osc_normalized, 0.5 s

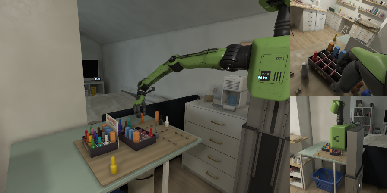R 278 -619 957, -3 26 -97, 94 33 6, 42, tips 15 18 125, 24 75 126, 6 75 126, -10 40 66. Base. Camera 880 170 1310, -61 -76 -22, -78 62 0

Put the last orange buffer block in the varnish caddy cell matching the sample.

[-0.658, -0.296, -0.014, -0.114, 0.004, -0.008, 0.13, 0.000, 0.000, 0.000, 0.000, 0.000, 0.000, 0.000, 0.000, 0.000, 0.000, 0.000, 0.000, 0.000, 0.000, 0.000]
